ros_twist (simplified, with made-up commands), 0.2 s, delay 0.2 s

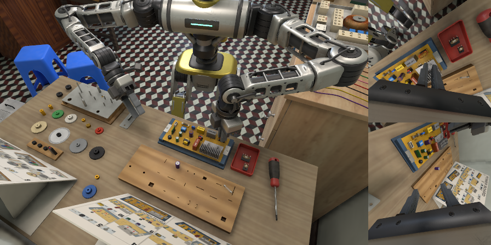R 394 -159 123, 45 61 -65, 29 59 75, 55. L 391 133 73, 0 0 -100, 84 55 0, 9. Base. Camera 838 124 673, -61 -17 -77, -24 97 -2

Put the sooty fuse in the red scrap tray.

right_twist: {linear: {x: 0.000, y: 0.000, z: 0.000}, angular: {x: 0.00, y: 0.00, z: 0.00}}
right_gripper: {position: 0.055}
left_twist: {linear: {x: -0.053, y: -0.111, z: -0.004}, angular: {x: -0.01, y: 0.04, z: -0.67}}
left_gripper: {position: 0.010}
cmd_vel: {linear: {x: 0.000, y: 0.000}, angular: {z: 0.00}}
